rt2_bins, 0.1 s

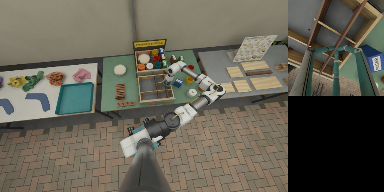R 397 -483 93, 0 3 -100, -35 -94 -2, 2, tips 0 -10 199, 5 4 198, -4 4 198. Base. Camera 44 -36 1081, 32 -15 -93, -44 -90 0

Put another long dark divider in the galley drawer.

0 130 127 127 128 128 128 255 128 128 128 128 128 128 128 128 128 128 128 128
